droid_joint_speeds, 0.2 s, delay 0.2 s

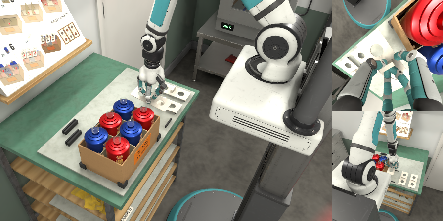R joints 3 42 123 0 14 -2, 466 -18 163, 0 0 -100, 100 0 0, 8, tips 0 -15 148, 35 -11 147, 6 8 146, -6 8 146, -35 -11 147. Torso joints 945. Base. Camera 42 810 967, 28 -67 -69, -89 -44 6

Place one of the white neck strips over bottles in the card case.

[-0.40, -0.37, 0.02, -0.02, 0.35, 0.42, 1.00, 0.000, 0.000, 0.000, 0.000, 0.000, 0.000, 0.000, 0.000, 0.000, 0.000, 0.000, 0.000, 0.000, 0.000, 0.000, 0.000, 0.000, 0.000, 0.00]
